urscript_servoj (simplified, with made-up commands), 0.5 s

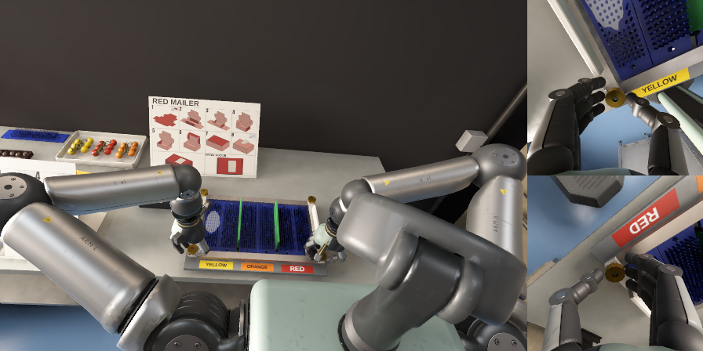R joints 119 23 -113 130 -67 10 136, 399 -85 43, 8 -1 -100, 52 86 3, 30, tips 0 -26 144, 23 23 146, 0 22 146, -23 23 146. L joints 136 62 -135 135 -72 8 -144, 396 309 43, 7 0 -100, -51 -86 -4, 30, tips 0 25 145, 23 -22 147, 0 -23 147, -23 -22 147. Torso joints 669. Base. Camera -81 181 806, 73 -8 -68, 0 -99 11
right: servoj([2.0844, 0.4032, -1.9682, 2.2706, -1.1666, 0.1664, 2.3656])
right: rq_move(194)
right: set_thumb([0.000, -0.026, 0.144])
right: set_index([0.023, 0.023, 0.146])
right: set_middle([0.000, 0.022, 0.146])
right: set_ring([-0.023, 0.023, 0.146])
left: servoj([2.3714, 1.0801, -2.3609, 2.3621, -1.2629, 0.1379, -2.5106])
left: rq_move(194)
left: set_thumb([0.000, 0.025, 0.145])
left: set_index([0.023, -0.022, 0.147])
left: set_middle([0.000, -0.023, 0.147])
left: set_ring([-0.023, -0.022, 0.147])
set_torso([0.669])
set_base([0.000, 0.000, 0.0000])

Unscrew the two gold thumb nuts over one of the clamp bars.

right: servoj([2.1028, 0.4098, -1.9853, 2.2784, -1.1457, 0.1751, 2.2016])
right: rq_move(205)
right: set_thumb([0.000, -0.022, 0.145])
right: set_index([0.023, 0.020, 0.146])
right: set_middle([0.000, 0.019, 0.146])
right: set_ring([-0.023, 0.020, 0.146])
left: servoj([2.3638, 1.0826, -2.3455, 2.3694, -1.2672, 0.1393, -2.3400])
left: rq_move(239)
left: set_thumb([0.000, 0.001, 0.136])
left: set_index([0.023, -0.009, 0.143])
left: set_middle([0.000, -0.007, 0.143])
left: set_ring([-0.023, -0.009, 0.143])
set_base([0.000, 0.000, -0.0004])
